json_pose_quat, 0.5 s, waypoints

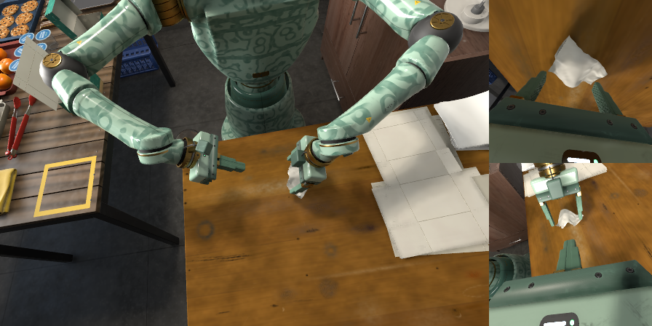R 562 -113 126, 10 77 -63, 99 -14 -1, 0. L 569 27 35, -6 -38 -92, 99 -13 -1, 88. Camera 834 -72 713, -43 -4 -90, 13 99 -11
{"right": {"position": [0.562, -0.113, 0.126], "rotation": [0.284, -0.682, -0.592, -0.322], "gripper": 0.000}, "left": {"position": [0.569, 0.027, 0.035], "rotation": [0.123, 0.737, 0.647, -0.152], "gripper": 0.088}}

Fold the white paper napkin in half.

{"right": {"position": [0.562, -0.113, 0.125]}, "left": {"position": [0.572, 0.034, 0.041], "rotation": [0.145, 0.738, 0.630, -0.191], "gripper": 0.109}}
